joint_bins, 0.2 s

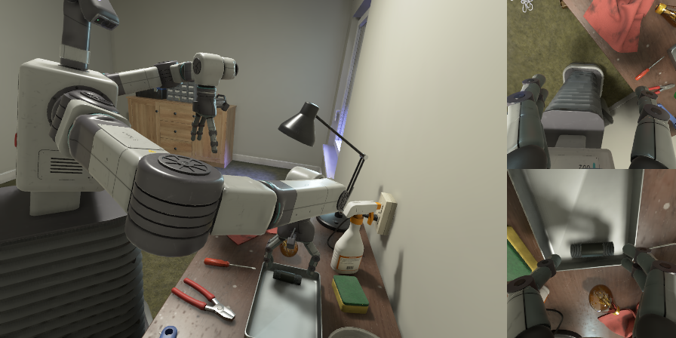R joints 76 83 -79 96 -95 78 63, 485 -475 817, -1 0 -100, -66 75 0, 91, tips 0 -55 145, 12 53 147, -12 53 147. L joints 113 11 -85 94 -77 96 -6, 407 -81 1054, 0 0 -100, 0 -100 0, 126, tips 0 75 145, 12 -74 147, -12 -74 147. Torso joints 205. Camera 49 -885 1297, 54 77 -35, 83 -54 9

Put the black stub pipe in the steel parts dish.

124 126 126 125 127 122 128 185 128 128 128 128 128 128 128 128 128 128 128 128 128 128 128 128 255 128 128 128 128 128 128 128 128 128 128
